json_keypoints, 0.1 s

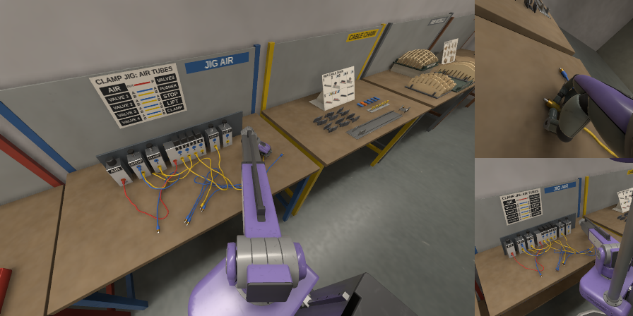R 511 -556 -5, 0 -7 -100, -78 -63 4, 0, tips 18 34 103, 19 59 104, 6 36 86, -9 32 78, -18 32 70. Base. Camera 16 118 838, 51 -45 -73, -66 -75 0
{"arm": {"points": [510.5, -547.9, 114.9, 518.8, -549.7, -5.2, 503.2, -562.3, -4.5], "thumb": [17.8, 34.0, 103.0], "index": [18.8, 59.0, 104.0], "middle": [6.2, 36.5, 86.3], "ring": [-8.6, 31.7, 77.9], "little": [-18.4, 32.4, 70.1]}, "base": [0.0, 0.0, 0.000]}

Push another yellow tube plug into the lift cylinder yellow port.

{"arm": {"points": [510.1, -547.7, 114.1, 518.2, -549.5, -6.0, 502.4, -562.2, -5.2], "thumb": [18.9, 48.1, 95.9], "index": [21.8, 45.4, 94.4], "middle": [6.1, 34.5, 82.7], "ring": [-8.6, 30.7, 73.9], "little": [-17.0, 31.4, 66.6]}}
